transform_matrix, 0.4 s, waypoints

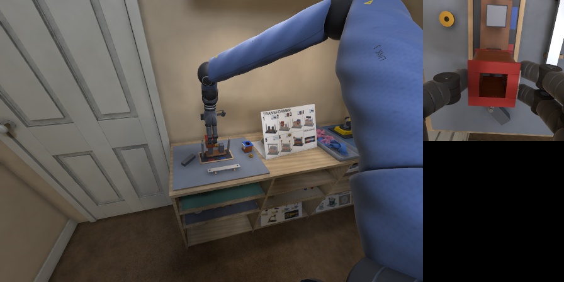R 799 -156 162, 0 0 -100, -100 0 0, 50, tips 0 -36 176, 15 36 178, -15 37 178. Camera 143 -23 629, 79 -17 -59, -21 -98 0
matrix: 0.000 -1.000 0.003 0.799 -1.000 0.000 0.001 -0.156 -0.001 -0.003 -1.000 0.162; gripper: 0.050; thumb: 0.000 -0.036 0.176; index: 0.015 0.036 0.178; middle: -0.015 0.037 0.178

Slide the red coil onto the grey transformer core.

matrix: -0.001 -1.000 0.004 0.799 -1.000 0.001 0.002 -0.157 -0.002 -0.004 -1.000 0.146; gripper: 0.036; thumb: 0.000 -0.013 0.169; index: 0.015 0.017 0.173; middle: -0.015 0.017 0.173
